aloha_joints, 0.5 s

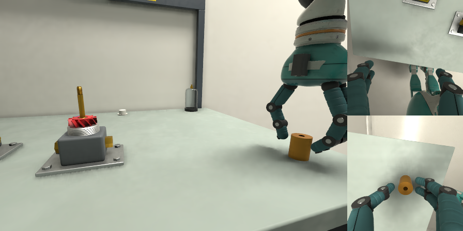R joints 85 111 -64 135 -80 75 44, 349 -352 38, 0 0 -100, -100 -5 0, 43, tips 0 -31 145, 12 29 146, -12 29 146. L joints 121 89 -71 132 -65 92 -18, 361 222 153, 0 0 -100, 0 -100 0, 126, tips 0 75 145, 12 -74 147, -12 -74 147. Torso joints 404. Base. Head -24 12. Camera 184 -38 135, 89 -40 -21, -41 -91 0
[2.108, 1.546, -1.245, 2.300, -1.136, 1.611, -0.319, 1.00, 0.000, 0.075, 0.145, 0.012, -0.074, 0.147, -0.012, -0.074, 0.147, 1.475, 1.933, -1.123, 2.349, -1.395, 1.308, 0.760, 0.34, 0.000, -0.031, 0.145, 0.012, 0.029, 0.146, -0.012, 0.029, 0.146, 0.404, 0.000, 0.000, 0.000, -0.417, 0.211]

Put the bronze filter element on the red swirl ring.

[2.107, 1.546, -1.245, 2.300, -1.136, 1.611, -0.319, 1.00, 0.000, 0.075, 0.145, 0.012, -0.074, 0.147, -0.012, -0.074, 0.147, 1.462, 1.928, -1.130, 2.352, -1.413, 1.292, 0.767, 0.27, 0.000, -0.026, 0.145, 0.012, 0.024, 0.146, -0.012, 0.025, 0.146, 0.404, 0.000, 0.000, 0.000, -0.418, 0.211]
